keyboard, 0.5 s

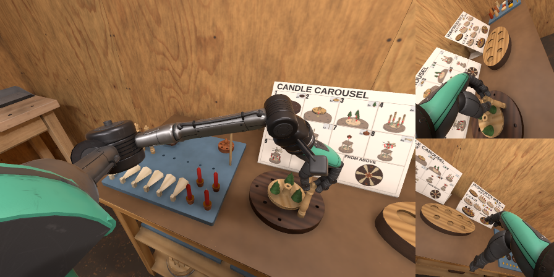R 539 176 -58, 15 97 20, 57 -25 78, 96, tips 15 -12 123, 21 106 124, 4 106 125, -13 107 122, -28 104 102. L 228 362 298, 2 100 3, -99 3 -11, 10, tips 14 -34 124, 24 -58 125, 6 -61 125, -10 -43 56, -22 -42 51. Base. Head 36 32. Camera 508, -3 58 81, 100 5 0

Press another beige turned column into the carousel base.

L> z18 thumb 0 12 1 index 0 -12 1 middle 0 -9 1 ring 0 1 5 little -1 1 3
